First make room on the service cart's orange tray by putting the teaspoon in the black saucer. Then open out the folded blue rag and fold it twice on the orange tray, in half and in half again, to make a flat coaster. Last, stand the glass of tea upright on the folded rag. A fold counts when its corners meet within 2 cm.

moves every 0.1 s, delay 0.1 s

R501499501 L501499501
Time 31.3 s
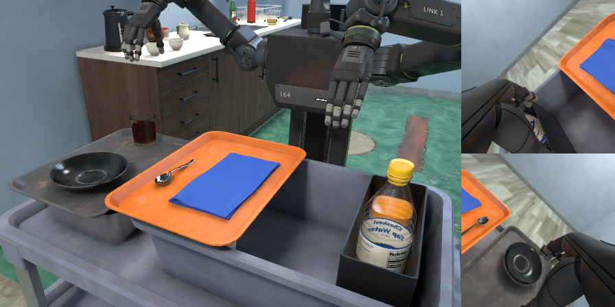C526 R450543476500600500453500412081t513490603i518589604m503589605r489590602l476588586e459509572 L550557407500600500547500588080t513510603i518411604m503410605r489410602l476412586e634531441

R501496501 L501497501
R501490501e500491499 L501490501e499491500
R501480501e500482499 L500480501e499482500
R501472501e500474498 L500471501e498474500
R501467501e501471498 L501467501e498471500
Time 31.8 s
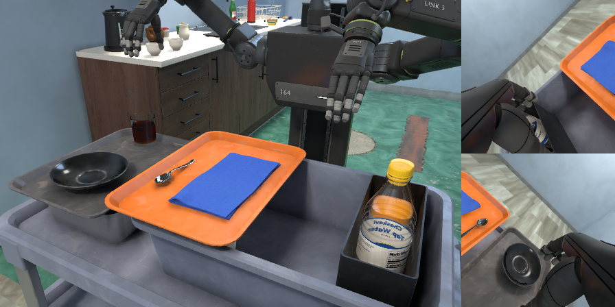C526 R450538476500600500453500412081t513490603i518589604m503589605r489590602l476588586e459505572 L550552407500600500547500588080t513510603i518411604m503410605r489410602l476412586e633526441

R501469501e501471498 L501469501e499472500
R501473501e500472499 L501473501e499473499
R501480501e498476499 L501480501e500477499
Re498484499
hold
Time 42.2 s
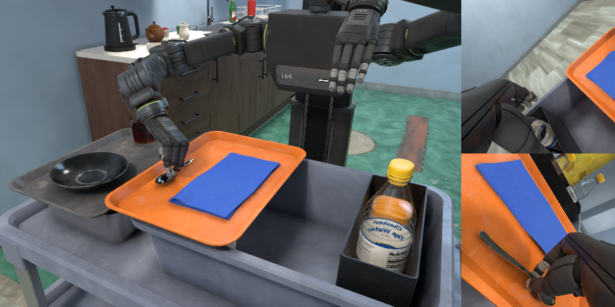C526 R469595421488597479587500450000t513535604i514544605m505537562r492534555l482533549e456554514 L550542407500600500547500588080t513510603i518411604m503410605r489410602l476412586e634516441

R500497501t500505498i500496498r500500497l501500498
R500489502m500500497l501500498
R500480502r500500498
R501470501m500500497r500501498l500501498
R501465501
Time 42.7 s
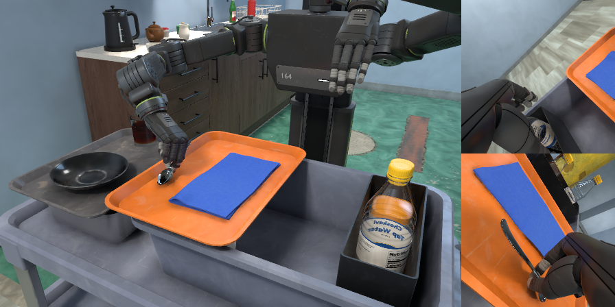C526 R468591421488597479587500450000t512536604i514544605m505537557r492534551l482533546e455552514 L550542407500600500547500588080t513510603i518411604m503410605r489410602l476412586e634516441

R501466501
R501471501r500501499
R500481501
hold
hold
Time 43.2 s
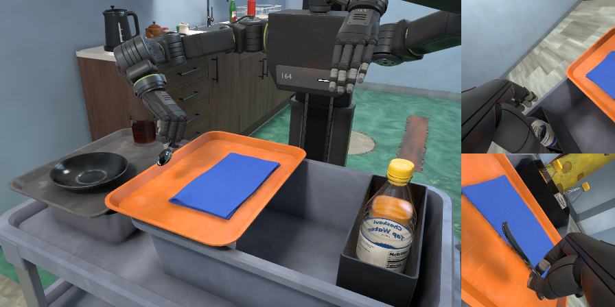C526 R468581421488597479587500450000t512536604i514544605m505537556r492535550l482534546e456548513 L550542407500600500547500588080t513510603i518411604m503410605r489410602l476412586e634516441

hold
hold
R492498505
R481497508
R467496513
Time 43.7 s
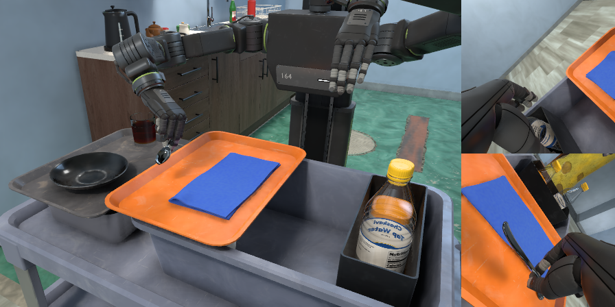C526 R466580422488597479587500450000t512536604i514544605m505537556r492535550l482534546e455548513 L550542407500600500547500588080t513510603i518411604m503410605r489410602l476412586e634516441

R457495516499501500500e493494509
R450497518497504502500
R448499519495508504500
R447502520493513507500
R447506521492516509500
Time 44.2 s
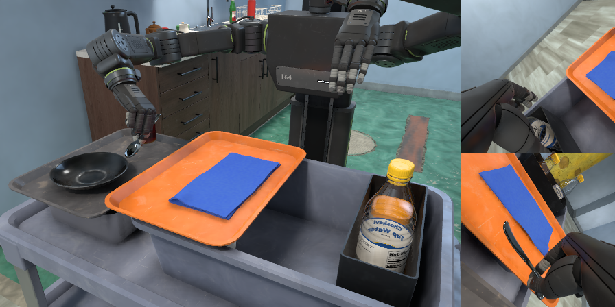C526 R449579427485596477584500446000t512536604i514544605m505537556r492535550l482534546e452547518 L550542407500600500547500588080t513510603i518411604m503410605r489410602l476412586e634517441

R447508521490519510500
R447509520490519510500
R448509520489519510500
R449509519490519509500e491506531
R456513517490517509500e492505525
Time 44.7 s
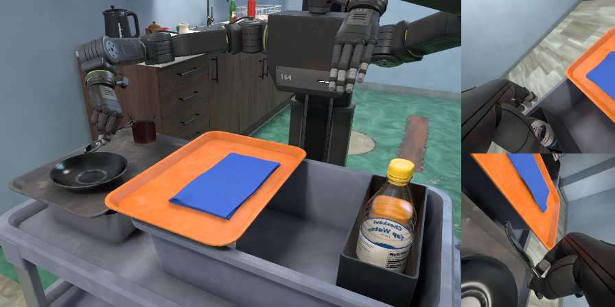C526 R427583435466589471568502426000t512536604i514544605m505537556r492535550l482534546e445550532 L550542407500600500547500588080t513510603i518411604m503410605r489410602l476412586e634517441

R465518513492514507500t501505498i501495498
R477526509495509505500t501506498i501493498m500500499r500500499l500501499
R487532506t501505499i501495499m500500498
R494534503t501504499i501496499m500500499
R498533502
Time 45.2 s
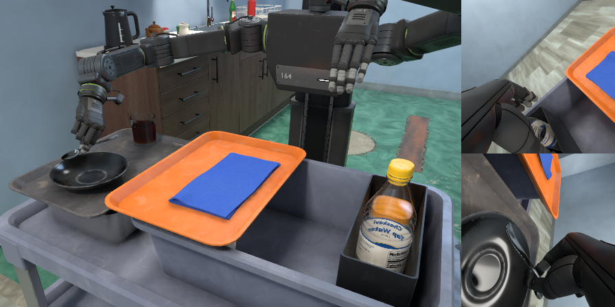C526 R415593438455584470556500417000t512536604i514544605m505537555r492535549l482535545e443554540 L550542407500600500547500588080t513510603i518411604m503410605r489410602l476412586e634516441

R500528501m500500501l500499500
R501523501
R501519501r500500501
R501516501
R501511501
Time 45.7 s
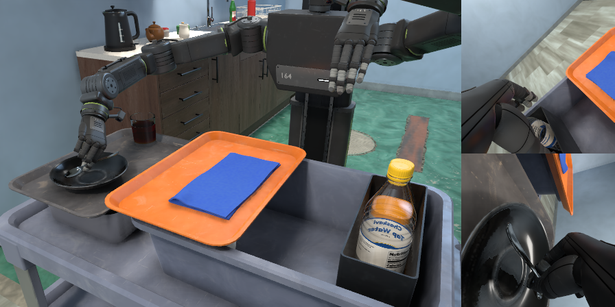C526 R415603439455584470555500417000t512536604i514544605m505537556r492535550l482534545e444558540 L550542407500600500547500588080t513510603i518411604m503410605r489410602l476412586e634516441

hold
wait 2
Rl500500501
hold
hold
Rt501500499i500500499m500500502r500500501l501500501
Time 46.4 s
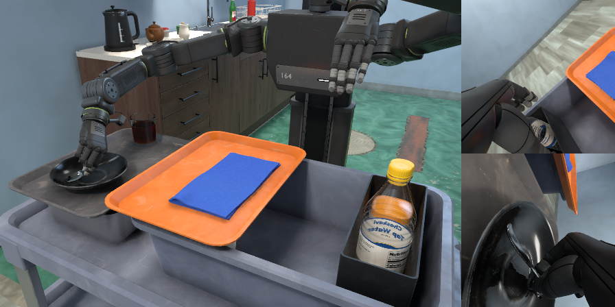C526 R414605439455584470555500417000t512536604i514544605m505537556r492535550l482534546e444559540 L550542407500600500547500588080t513510603i518411604m503410605r489410602l476412586e634516441

Rt501492500i499508500m500500505r500500502
Rt500486500i498513500m500500505l500500501
Rm500500502r500500502l500500501
Rm500500502l500500501
Rr500500502l500500501
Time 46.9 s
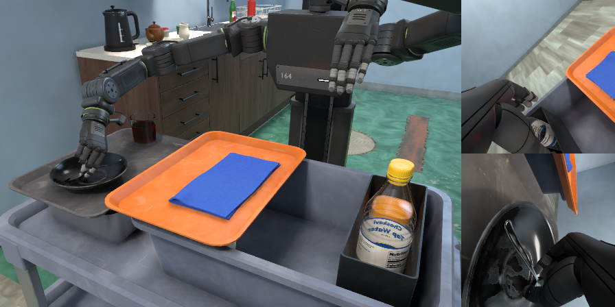C526 R414605439455584470555500417012t512522604i513557605m505537561r492535553l482534547e444559540 L550542407500600500547500588080t513510603i518411604m503410605r489410602l476412586e634516441

Rl500500501
Rl500500501
Rr500499501l500500501
Rl500500501
hold
Rr500500501l501499501
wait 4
Li499500500m500506500r500501500
Li498500500m500528495r500517501l501507503
Li496500500m501546477r501544490l503531505
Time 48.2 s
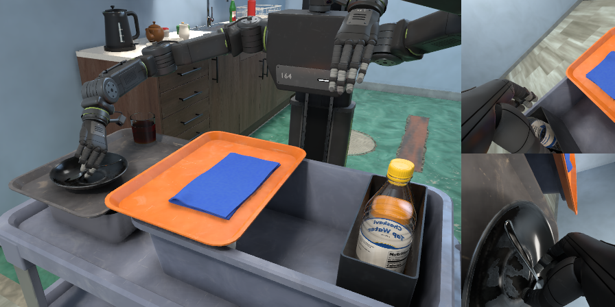C526 R414605439455584470555500417013t512521604i513557605m505537562r492534556l483533550e444559540 L550542407500600500547500588080t513510603i517411604m503422605r489415603l477414587e634516441

Li496500500m502542464r502552464l506551488
Lm501522468r502535457l505544464
Lm501506484l504520461
Lm500502494l500502478
Lm500501495l500500495
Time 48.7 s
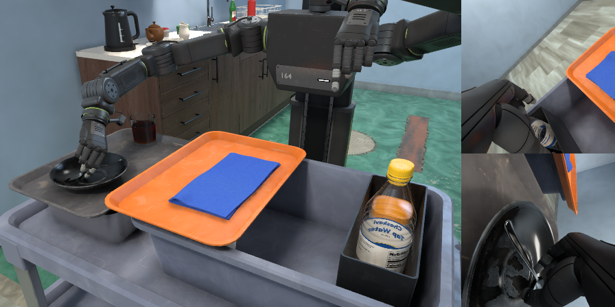C526 R414605439455584470555500417013t512521604i513557605m505537562r492534556l483533550e444559540 L550542407500600500547500588060t513511603i513412604m505463567r492467560l482468554e634516441

R501497501 Lt500498501i500503501m500500496r500499496l500500498
R502489501 L499502502499503500500t500492501i500508501
R502478500 L497505504497507499500t500488501i500512501e501499501
R503466500 L494509507495513498500t500489501i500510500e502497502
R504457499 L492513509494517498500e503495503
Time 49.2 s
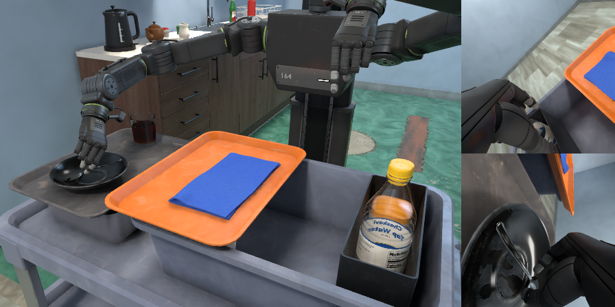C526 R415601438455584470555500417013t512521604i513557605m505537562r492534556l483533550e444558540 L549543408501600499551501586046t513502605i513424607m505463563r492466556l482467550e634516441

R508453498 L490515510493521498500t500496499i500507499e503495503
R514453495t500496500i500504500 L489517510492522497500t500496498i500509499
R525458488t500493500i500507500 L488518511492524497500t500493499i500504500
R538464482e502484488 L488518511492524497500
R550472475e504485482 L488518511492524497500t500492500i501511499m500500499r500500499l500500499
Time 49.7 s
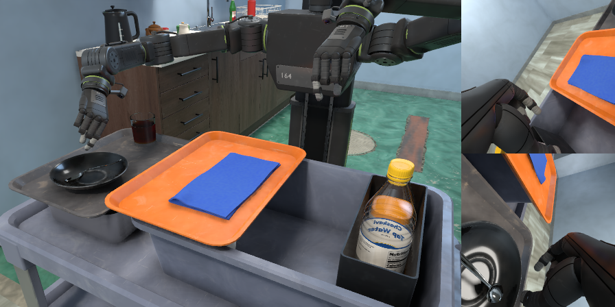C526 R420584436455584470555500417020t512517604i513562605m505537562r492534556l483533550e443551540 L544549411503599488574506567031t513492604i513433605m505463563r492466556l482467550e635515442

R559478472e506487477 L489518511492524498500t500499500i500502500m500500499r500499500l501500500
R564482470e509491472 L489519511492524497500t500498500i500503500r500499500
R566484469e511491469 L489518511492524497500t499499500i499496500m500500501r500500501
R566487468501497499500 L488519511492524497500
R566491468502493497500 L488519511492524498500
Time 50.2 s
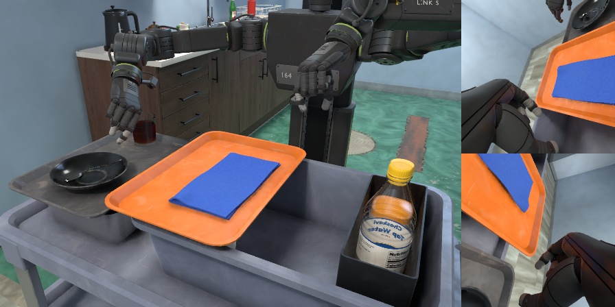C526 R446576423455584470556500417023t512514604i513564605m505537562r492534556l483533550e446546528 L539557415502597475593508536025t512487604i513436605m505463563r492466556l483467550e635520440

R565494467504489495500 L488518511492524498500t500499500
R565498467506485494500 L488518511492524498500r500500499e495507496
R564501466507483493500 L488518512492524497500
R565502466507482492500 L488518511492524497500
R565503466507481491500 L489518511492524497500
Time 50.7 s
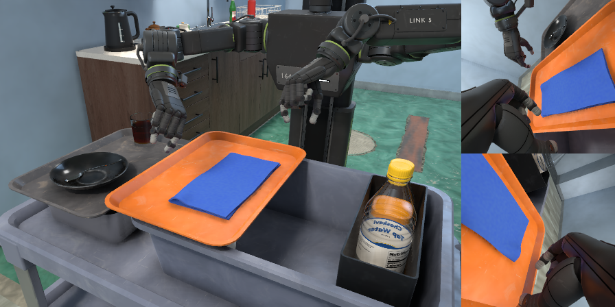C526 R472575410468590470570501429023t512514604i513564605m505537562r492534556l483533550e457545510 L533565418495593464600506502024t512486604i513435605m505463563r492466555l483467550e633523439

R564504466507481492500 L489519511492523497500
R562504467507481492500 L490518510492522498500
R559507470507483493500 L491517509493520498500
R549513476506486494500 L491517509494517499500
R536520484504490496500e554498470 L490519509496513499500
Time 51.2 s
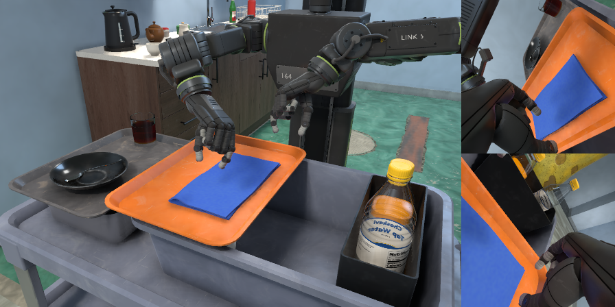C526 R494577397484595473585500447023t512514604i513564605m505537562r492534556l483533550e475545494 L530571421488590458597501475024t512486604i513435605m505463563r492466555l483467550e631526437

R521527492502494497500e535501483 L489522509497510500500
R510531497e520508493 L487524509498508500500
R503530500 L487525509498507501500e486511495
R501527501 L487526509498507501500e487512495
R500519502 L488527508498507501500e487512495
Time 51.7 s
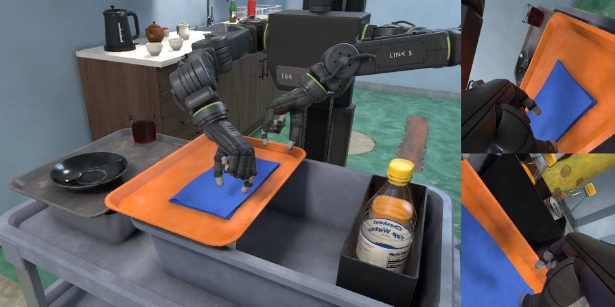C526 R501589394489596475588498453023t512514604i513564605m505537562r492534556l483533550e489547487 L524582424482588456592500461024t512486604i513435605m505463563r492466555l483467550e626531435

L489527508498507501500e487511496
L490526508498507501500e488513496
L490522508498506501500e489511497
L493515506
hold
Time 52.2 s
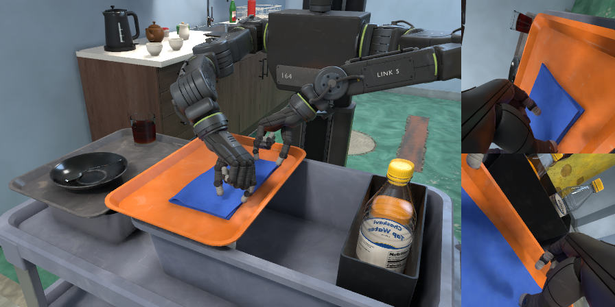C526 R501592393489596475588498453023t512514604i513564605m505537562r492534556l483533550e489549487 L520591427477587456589500454024t512486604i513435605m505463563r492466555l483467550e623534434

hold
hold
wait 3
R500499504 L499499502
hold
hold
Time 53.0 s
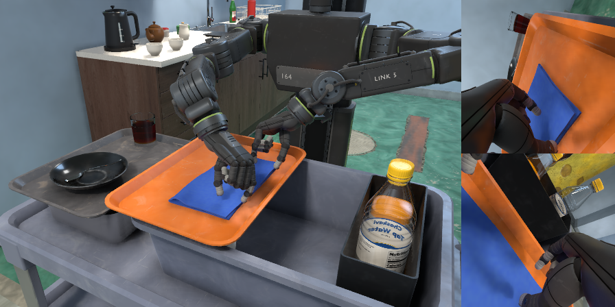C526 R501592394489596475588498453023t512514604i513564605m505537562r492534556l483533550e489549487 L520592427476587456588500453024t512486604i513435605m505463563r492466555l483467550e622535433

L500499502
R500499503
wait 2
Ri500501500
R499500502 L498501503
R497502501 L497503503
R497503501 L496504504
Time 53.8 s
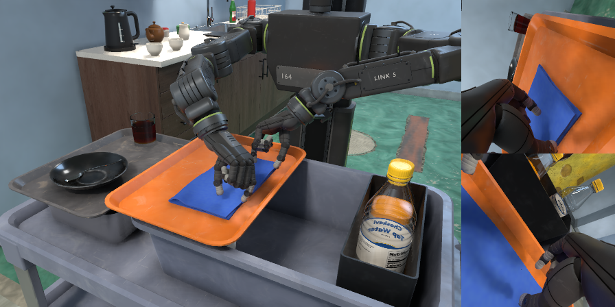C526 R501592394489596475588498453024t512514604i513565605m505537562r492534556l483533550e489549487 L519592427477587456588500453024t512486604i513435605m505463563r492466555l483467550e621536433

R497504501 L497505503
R498504501 L498505503
R499504501 L499505502
R500504502 L500505502
R501504503 L500505502
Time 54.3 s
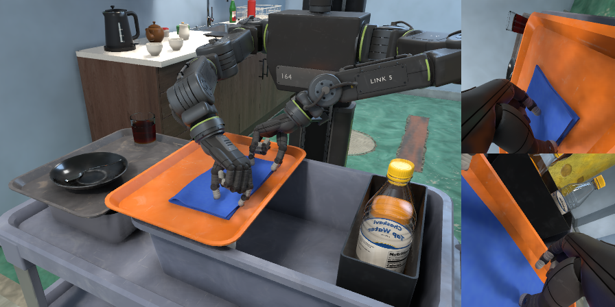C526 R500594393489596475588498453024t512514604i513565605m505537562r492534556l483533550e492549486 L518594428477587456588500453024t512486604i513435605m505463563r492466555l483467550e620537433

R500505503 L500505502
R500505503 L499504502
L500504501
R500499503t501499501 L500499501
Lt502500500
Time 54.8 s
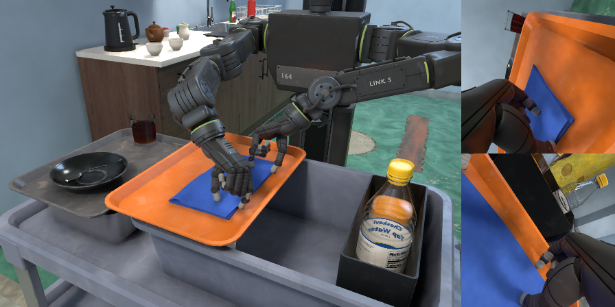C526 R500595393488596475588498453024t512514604i513565605m505537562r492534556l483533550e494549485 L518596428476587456588500453024t511486604i512435605m505463563r492466555l483467550e620538433

hold
Lt502501500
Rt501498500
hold
Rt500501500 L500500501t502505500i501495500
R499500504t501507499i501494499r500500499 L501500500t501506500i501494500
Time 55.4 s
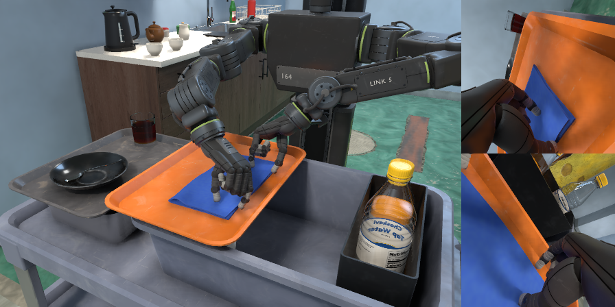C526 R500595393488596475588498453024t513514604i513565605m505537562r492534556l483533550e494549486 L518595428476587456588500453025t513487604i512435605m505463563r492466555l483467550e620537433

Rt500503500i500497500r499500500 L502500500i501494500
R498500505t500505499i500496500 L502500500t499501500
Rt501513497i501488498m500500498r500500498l500500498 L502500500i500498501
R497500505t502521495i502480495m500500497
Rt502520494i502481494r500500497 L501501501
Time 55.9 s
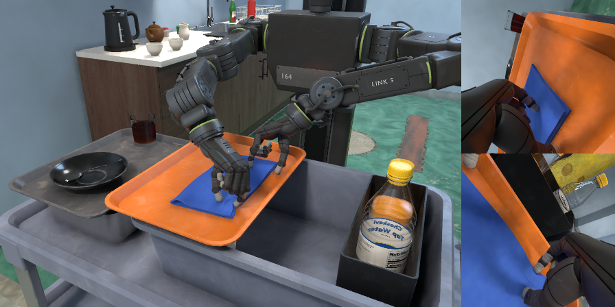C526 R499595393488596475588498453002t513529602i514550603m505537560r492534554l482533548e492550486 L519595427476587456588500453033t513491604i513428606m505463563r492466555l483467550e621537433

R498499504t501513496m500500497l501500498
R498499504t501509498i501493498r500500498 Li501501500
R497499504t501506499i501495499m500500497r500500498l501500498 Li501502500
R497499504t501509497i502491497r500500498l500500498
R497499504t500507498i501492498m500500497r500500498 Li501503499
